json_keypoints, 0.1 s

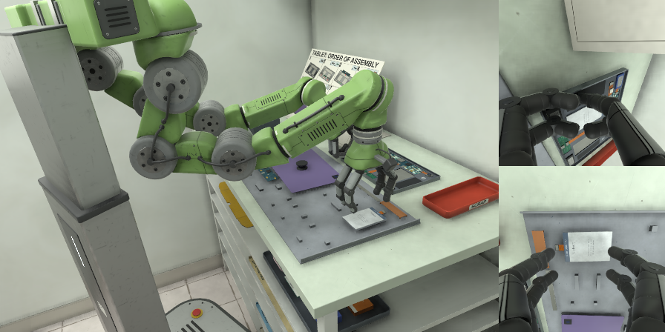R 348 -471 60, -1 0 -100, -91 41 1, 71, tips 18 -44 147, 18 44 147, -18 43 147, -18 -44 147. L 622 -278 19, 37 -40 -84, 73 -43 53, 0, tips 0 0 147, 18 -11 108, -18 -11 108, -18 11 108. Base. Camera -306 -848 540, 58 68 -45, 72 -68 -12
{"right": {"points": [348.6, -471.4, 180.4, 389.2, -489.8, 60.1, 305.9, -452.9, 60.8], "thumb": [18.2, -43.6, 146.8], "index": [18.4, 43.6, 146.8], "middle": [-18.4, 43.4, 146.9], "ring": [-18.4, -43.9, 146.6]}, "left": {"points": [577.9, -229.4, 119.3, 629.4, -282.2, 24.1, 614.8, -273.7, 13.6], "thumb": [-0.1, -0.1, 146.8], "index": [18.4, -11.1, 108.5], "middle": [-18.4, -11.0, 108.2], "ring": [-18.4, 11.1, 108.1]}, "base": [0.0, 0.0, 0.000]}

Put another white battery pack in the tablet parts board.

{"right": {"points": [348.6, -471.2, 180.6, 389.3, -489.7, 60.3, 305.8, -452.7, 61.0], "thumb": [18.2, -43.9, 146.8], "index": [18.4, 43.9, 146.9], "middle": [-18.4, 43.8, 146.9], "ring": [-18.4, -44.1, 146.6]}, "left": {"points": [577.4, -230.5, 111.5, 628.7, -283.3, 16.3, 614.0, -274.7, 5.7], "thumb": [0.1, -0.2, 146.9], "index": [18.4, -11.5, 108.4], "middle": [-18.4, -10.8, 107.9], "ring": [-18.4, 10.7, 108.9]}, "base": [0.1, 0.2, 0.000]}
